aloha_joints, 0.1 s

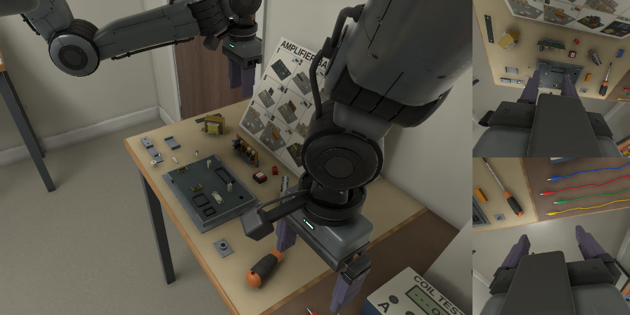R joints -47 107 3 126 -45 -14 128, 273 -415 230, 0 0 -100, 0 -100 0, 94. L joints 16 -5 -26 93 8 -110 18, 474 50 235, 0 0 -100, -2 -100 0, 44. Torso joints 684. Base. Camera 47 -577 630, 43 65 -63, 84 -55 0
[0.275, -0.091, -0.458, 1.628, 0.136, -1.917, 0.314, 0.47, -0.822, 1.876, 0.058, 2.196, -0.791, -0.241, 2.236, 1.00, 0.684, 0.000, 0.000, 0.000]

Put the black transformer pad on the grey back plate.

[0.234, -0.076, -0.348, 1.629, 0.049, -1.876, 0.279, 0.37, -0.824, 1.877, 0.059, 2.196, -0.790, -0.242, 2.236, 1.00, 0.685, 0.000, 0.000, 0.000]
